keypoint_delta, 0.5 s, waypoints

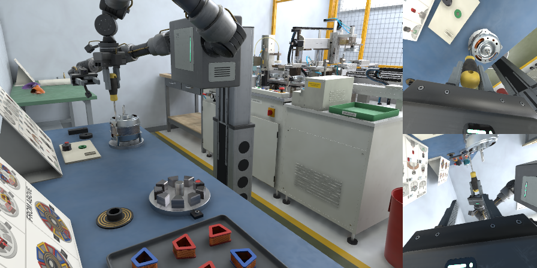R -477 150 1242, 57 6 -82, 82 0 57, 55. L -329 142 1068, 0 100 0, 52 0 85, 32. Base. Camera 390, 0 30 96, 100 1 0

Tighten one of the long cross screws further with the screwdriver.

R499500499501500501501502501 L500502500489500465509500534 B500500500
